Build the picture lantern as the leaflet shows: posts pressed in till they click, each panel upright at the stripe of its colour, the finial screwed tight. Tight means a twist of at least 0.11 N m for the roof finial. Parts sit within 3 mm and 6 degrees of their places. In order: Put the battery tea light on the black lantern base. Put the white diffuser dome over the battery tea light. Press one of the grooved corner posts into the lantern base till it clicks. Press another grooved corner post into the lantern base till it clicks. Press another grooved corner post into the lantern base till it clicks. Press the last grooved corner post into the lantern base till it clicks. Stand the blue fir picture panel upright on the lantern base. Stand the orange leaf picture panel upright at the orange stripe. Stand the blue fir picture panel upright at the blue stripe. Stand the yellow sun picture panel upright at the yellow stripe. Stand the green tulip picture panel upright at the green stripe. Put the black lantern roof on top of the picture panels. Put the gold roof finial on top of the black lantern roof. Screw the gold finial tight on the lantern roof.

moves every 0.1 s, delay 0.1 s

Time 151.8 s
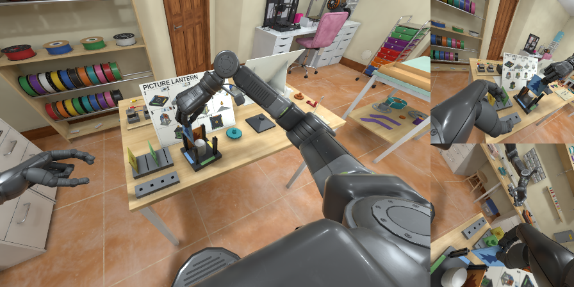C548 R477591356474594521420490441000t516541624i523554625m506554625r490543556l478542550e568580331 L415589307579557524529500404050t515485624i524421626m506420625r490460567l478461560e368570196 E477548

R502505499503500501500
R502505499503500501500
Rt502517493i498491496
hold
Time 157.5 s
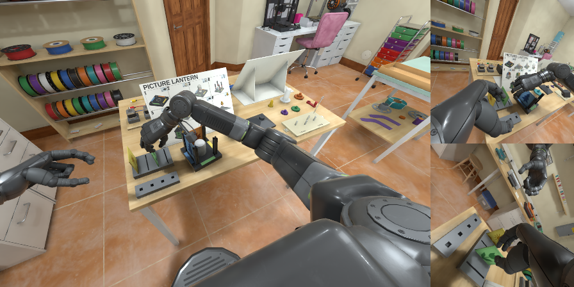C548 R440615348477594526413492451015t515532624i524562625m506562625r490540566l479539560e539591328 L416589307579557524529500404050t515485624i524421626m506420625r490460567l478461560e368570196 E477548

R450501491500504500500
R458501493501504500500
R469501495501503500500
R483500497
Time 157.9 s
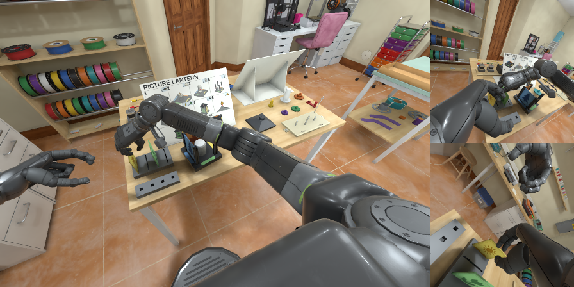C548 R421616346480594527411494455015t515532624i524562625m506562625r490540566l479539560e523588325 L416589307579557524529500404050t515485624i524421626m506420625r490460567l478461560e368570196 E477548

R493499498500501501500
hold
hold
hold
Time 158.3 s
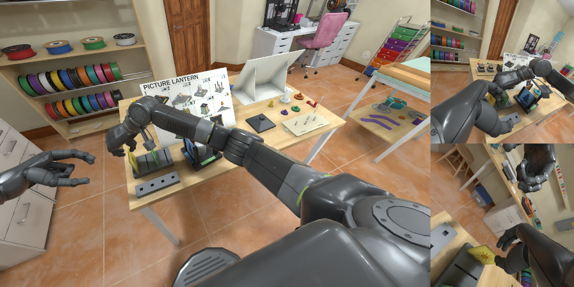C548 R418616345479594527410493456015t515532624i524562625m506562625r490540566l479539560e521587324 L416589308579557524529500404050t515485624i524421626m506420625r490460567l478461560e368570196 E477548

R500506501
R497513502
R496518504
R496517504
